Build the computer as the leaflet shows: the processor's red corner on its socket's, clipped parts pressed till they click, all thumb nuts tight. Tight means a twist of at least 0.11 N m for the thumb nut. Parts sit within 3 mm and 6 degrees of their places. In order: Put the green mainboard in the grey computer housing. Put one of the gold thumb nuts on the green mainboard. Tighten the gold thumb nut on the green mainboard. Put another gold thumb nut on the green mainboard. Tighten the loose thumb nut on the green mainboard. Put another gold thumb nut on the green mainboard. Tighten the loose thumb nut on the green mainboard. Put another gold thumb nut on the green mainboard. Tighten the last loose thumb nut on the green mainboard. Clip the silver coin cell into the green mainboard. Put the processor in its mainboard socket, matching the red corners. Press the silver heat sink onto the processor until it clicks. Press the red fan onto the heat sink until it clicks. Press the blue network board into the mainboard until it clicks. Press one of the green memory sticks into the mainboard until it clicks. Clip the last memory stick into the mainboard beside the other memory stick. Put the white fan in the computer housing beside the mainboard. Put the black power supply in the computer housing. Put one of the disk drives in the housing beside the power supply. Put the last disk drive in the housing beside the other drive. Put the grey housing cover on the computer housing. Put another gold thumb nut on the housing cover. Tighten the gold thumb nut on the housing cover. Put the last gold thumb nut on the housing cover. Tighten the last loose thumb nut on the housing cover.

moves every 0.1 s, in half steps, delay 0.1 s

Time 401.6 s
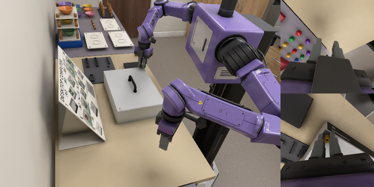C539 R513661512500600500577500437016e540595591 L532644361500600500548500587030e612602342

R498504497500642500500
R499504498500642500500e499498498
R499502498500642500500
R497502500500642500500
R497502500500642500500e498492501
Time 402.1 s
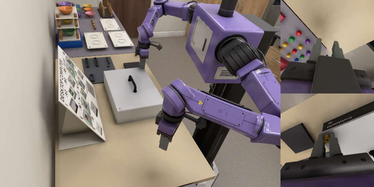C539 R513661512500600500490500401016e539594591 L532644361500600500548500587030e613601342

R497502500500642500500
R497502500500618500500
R497502500500576500500
Re501502502
hold
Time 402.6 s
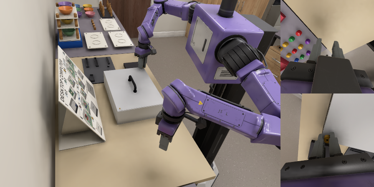C539 R513661512500600500427500432016e539592591 L532644361500600500548500587030e613602342

hold
hold
R497502500500500500514
R497502500500500500508
hold
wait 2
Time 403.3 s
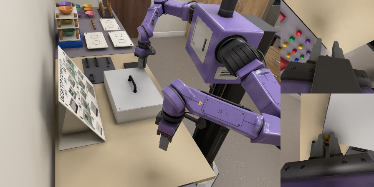C539 R513661512500600500426500432024e539593591 L532644361500600500548500587030e612602342

R500502500
hold
hold
R502498499500494500500
R502500499500454500500
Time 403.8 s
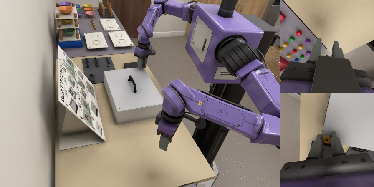C539 R513661512500600500427500432024e539593591 L532644361500600500548500587030e613602342

R502500499500410500500e500504500
R500500500500374500500
R500500500500358500500e503512500
R500500500500354500500
R500500500500352500500
